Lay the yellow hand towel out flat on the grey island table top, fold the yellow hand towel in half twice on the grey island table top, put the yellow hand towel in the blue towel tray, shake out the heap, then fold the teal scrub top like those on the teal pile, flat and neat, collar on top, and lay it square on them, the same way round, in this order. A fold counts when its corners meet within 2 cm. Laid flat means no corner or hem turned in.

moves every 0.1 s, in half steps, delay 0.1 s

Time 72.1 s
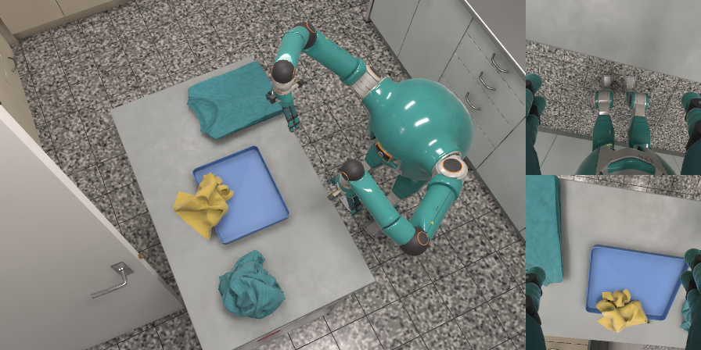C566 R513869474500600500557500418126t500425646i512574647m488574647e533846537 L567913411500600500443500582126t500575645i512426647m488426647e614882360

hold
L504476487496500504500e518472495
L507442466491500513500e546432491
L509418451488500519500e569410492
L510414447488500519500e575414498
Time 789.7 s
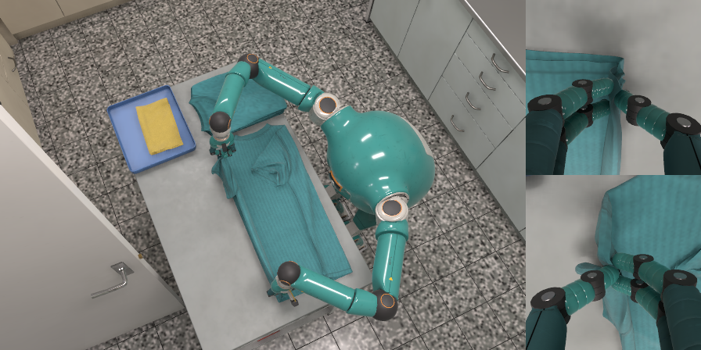C566 R461922462495600498595505529000t500496642i512508646m488505644e487880533 L510932333489599495408488462000t500509643i512492645m488492645e587885311

R535516512499488501500t500510495 L520510507496500507500
R536518514499488501500 L522510506498500509500
R537516512500486503500 L523508507498500509500
R537514512499486504500 L524508506498500509500
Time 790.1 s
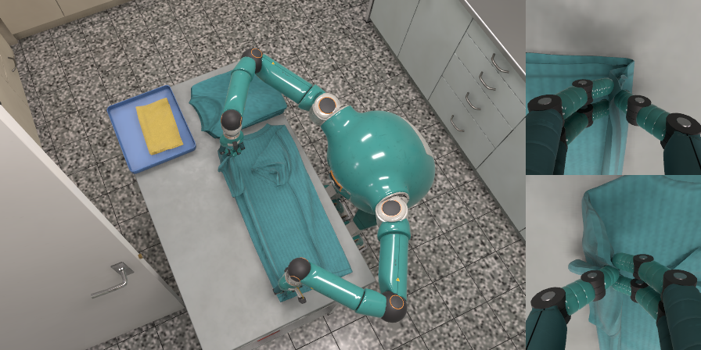C566 R469926465493600497592508539000t500497642i512508646m488505644e490880539 L515934335483598493409481463000t500509643i512492645m488492645e594885310

R536514514499486501500 L522508506497500506500
R535514512499488501500 L519508506497500506500
R523508507 L512506505
R509502502500498500500
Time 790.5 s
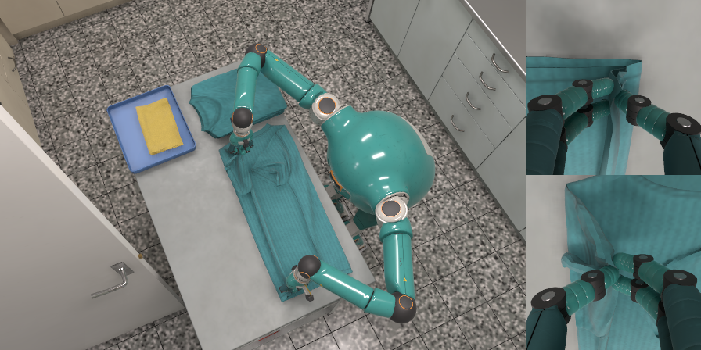C566 R476928467491599495588510547000t500497642i512507646m488505644e494880543 L519936336478597491410476463000t500509643i512492645m488492645e599884309

hold
hold
hold
hold
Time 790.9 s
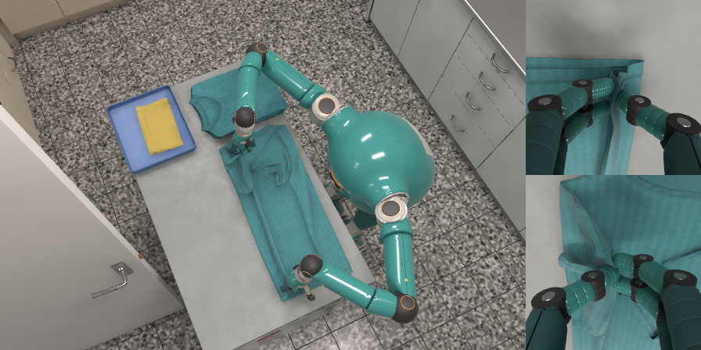C566 R477928467491600495588510547000t500497642i512507646m488505644e494880543 L519936336478597491410476463000t500509643i512493645m488492645e599884309

hold
hold
hold
Rm500492496
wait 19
R507512504499496501500 L507504501499500504500
R516522509497492503500 L511510502498500509500
R520524510496490504500 L513512504496500510500
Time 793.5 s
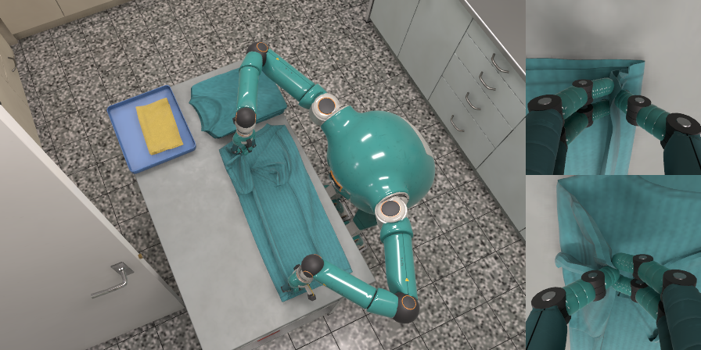C566 R478931468490599494586511550000t500497642i512507646m488505644e495880545 L520937336475596490411473463000t500509643i512493645m488492645e602884309

R519522509496490504500 L513512504496502507500
R519524509497492503500 L513512504496502507500
R519524509499492504500 L513512504498500509500
R522524509499490504500 L513514504498500509500
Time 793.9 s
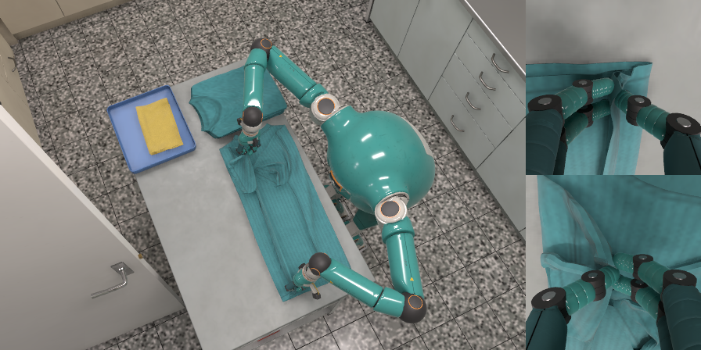C566 R482936470487599491582515555000t500497642i512507646m488505644e499880549 L523940337469594487413467465000t500509643i512493645m488492645e607884309

R520522507497490503500 L513512501498500509500
R512514505 L507508501
hold
L500500500
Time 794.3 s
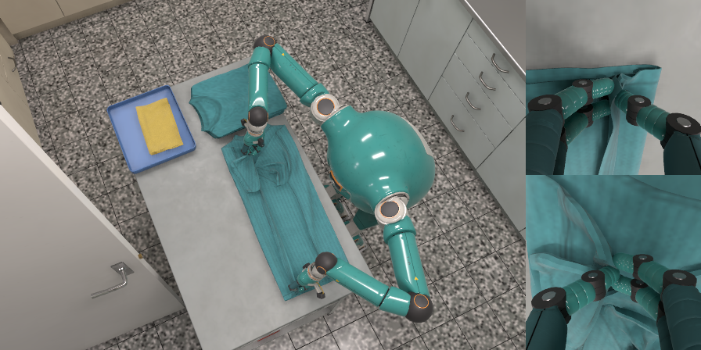C566 R485939471486599490579517558000t500497642i512507646m488505644e501880551 L524941337465593486414463465000t500509643i512493645m488492645e610883310

hold
hold
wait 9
R504504501 L503502503499500501500t500489495i500507497m500508497
R510506501499500501500 L506504503t500490496i500506498m500507498
